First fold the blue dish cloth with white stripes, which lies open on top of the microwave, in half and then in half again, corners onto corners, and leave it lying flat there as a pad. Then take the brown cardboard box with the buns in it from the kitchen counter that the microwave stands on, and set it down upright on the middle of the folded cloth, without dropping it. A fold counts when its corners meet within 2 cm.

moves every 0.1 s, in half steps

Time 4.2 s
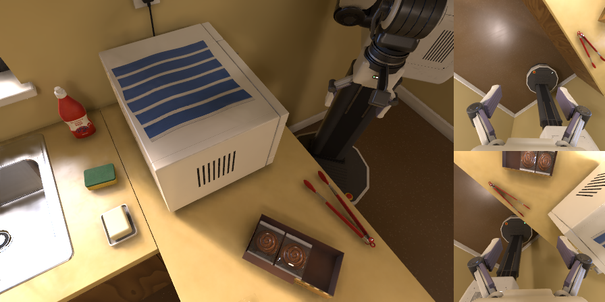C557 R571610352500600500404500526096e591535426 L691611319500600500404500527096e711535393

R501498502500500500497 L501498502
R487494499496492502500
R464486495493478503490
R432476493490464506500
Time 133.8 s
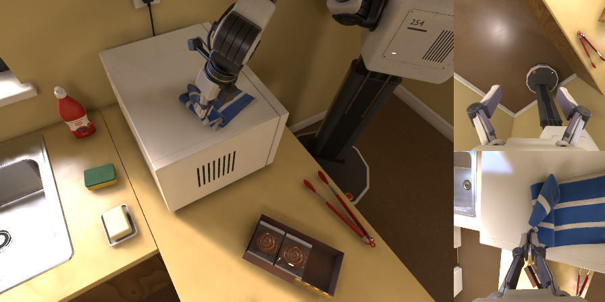C557 R489625360469595510575518564003e546560423 L691611319500600500404500527096e711535393

R472500479508502519500
R485498489
hold
hold
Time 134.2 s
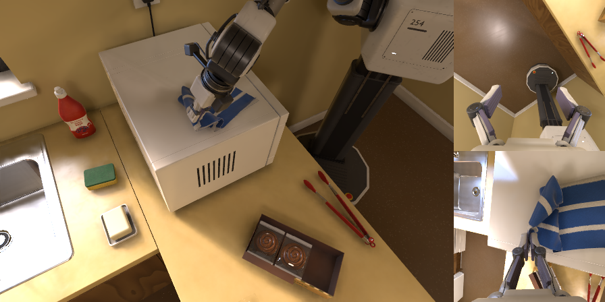C557 R485626357463592513574521564003e547564418 L691611319500600500404500527096e711535393

hold
R503498503
R503500501
R501512497498498490500
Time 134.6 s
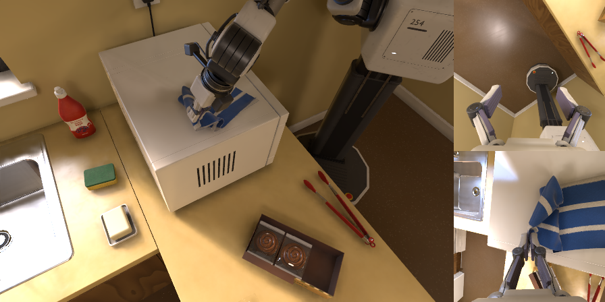C557 R485626357463592513574521564003e547564418 L691611319500600500404500527096e711535393

R500522496497494482500
R500528496495492476500
R500526496495492478500
R503516497
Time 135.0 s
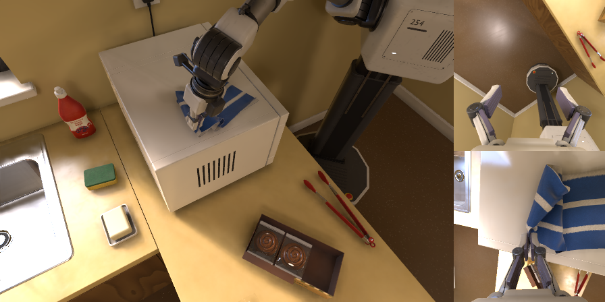C557 R484632356478597509573511568003e544570416 L691611319500600500404500527096e711535393

R504504500
hold
hold
R503498503499500498500
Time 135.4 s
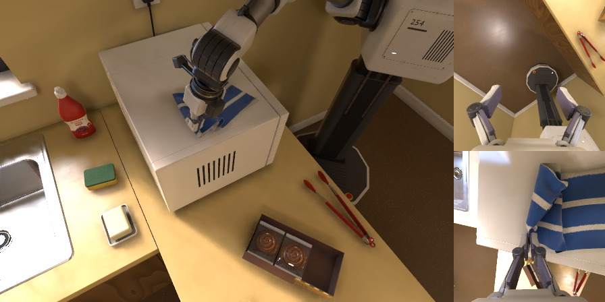C557 R485632355478597509573511568003e543571415 L691611319500600500404500527096e711535393

R502498504
R502502504
R503506503
R505508502501500502511
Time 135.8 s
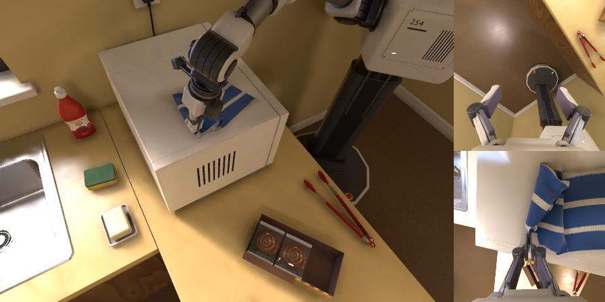C557 R484633356479597508573510567004e543571415 L691611319500600500404500527096e711535393

hold
hold
hold
R504490505500500500510
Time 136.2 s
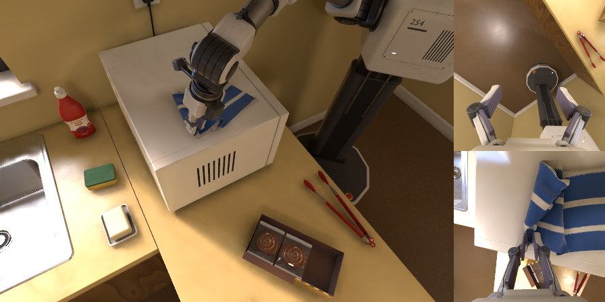C557 R485633355478597509573511568018e543571415 L691611319500600500404500527096e711535393

R504480505
R503466503500500500506
R505454502
R503454512496498495500
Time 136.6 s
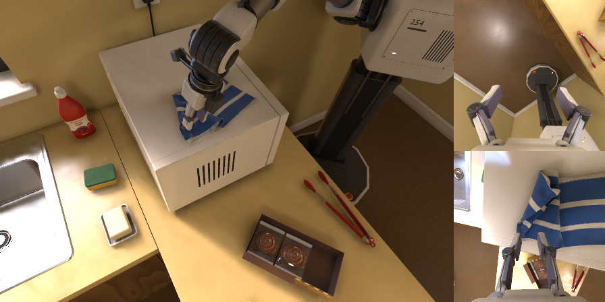C557 R485626356478597508573510568030e544570415 L691611319500600500404500527096e711535393

R499466529489492485500
R494476548486486476500
R489478563483482468500
R489480567479482465503
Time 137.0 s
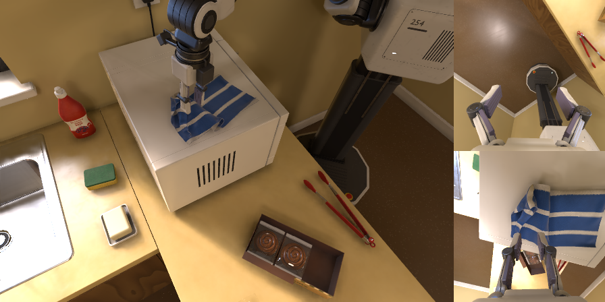C557 R482621365496600496567505574030e538567425 L691611319500600500404500527096e711535393

R490488567480482467500
R492496566483484468500
R496500564485484469500
R496502558488486475500
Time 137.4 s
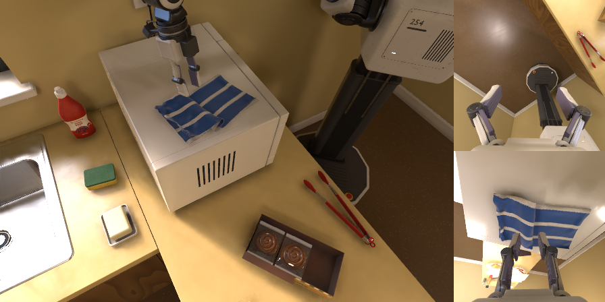C557 R480621378520597485558501581033e529569439 L691611319500600500404500527096e711535393

R496502549489490479500
R501502534492494486500
hold
R505498507
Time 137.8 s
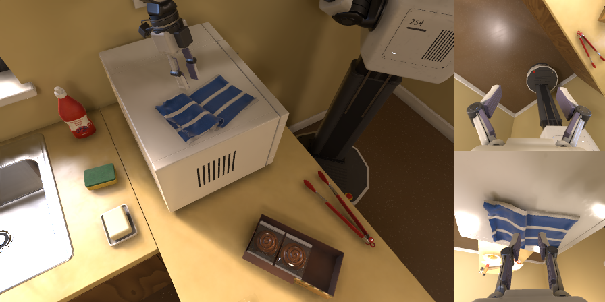C557 R479622384528594481555500583033e525572445 L691611319500600500404500527096e711535393

hold
R505498502
R500500496506498509503
R492502486515498522500
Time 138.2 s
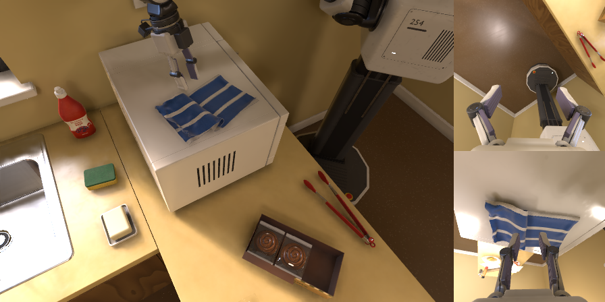C557 R478622383525596484555500584036e525572444 L691611319500600500404500527096e711535393

R487504473525500535500
R484506466529500544500
R483506459530498548504
R484504455529496551500
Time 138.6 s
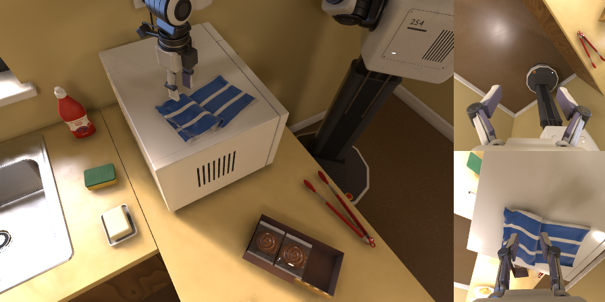C557 R474624375495600504554499584040e532570431 L691611319500600500404500527096e711535393

R484502450527492551500
R488500444524488553500
R490504444522488549500
R493510445524488544500
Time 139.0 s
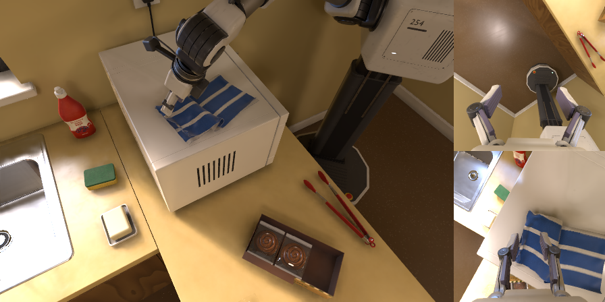C557 R471625364461590519547501588040e541572417 L691611319500600500404500527096e711535393

R493518455525490531503
R494526470522494517503
R497524486516498507500
R501512497
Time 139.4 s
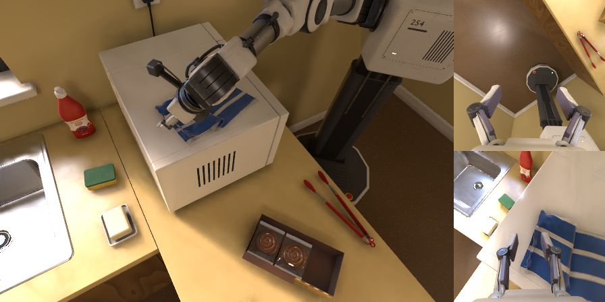C557 R469630357451582530544494590043e545584405 L691611318500600500404500527096e711535393

hold
hold
hold
hold
